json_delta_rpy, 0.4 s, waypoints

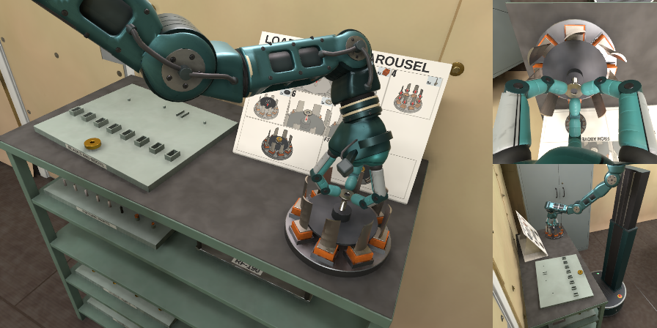R 358 -437 99, 0 0 -100, 66 75 0, 23, tips 0 -22 137, 17 10 136, -16 9 136. Base. Camera -165 -396 523, 77 22 -59, 30 -95 4

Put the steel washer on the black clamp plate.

{"arm": {"position": {"x": 0.6, "y": 0.6, "z": -7.2}, "rotation": {"roll": 0.0, "pitch": 0.1, "yaw": 0.1}, "grip": 0.06, "thumb": {"thumb_x": 0.0, "thumb_y": 3.4, "thumb_z": -1.7}, "index": {"index_x": -3.1, "index_y": -4.1, "index_z": -2.3}, "middle": {"middle_x": 2.0, "middle_y": -4.0, "middle_z": -2.0}}}
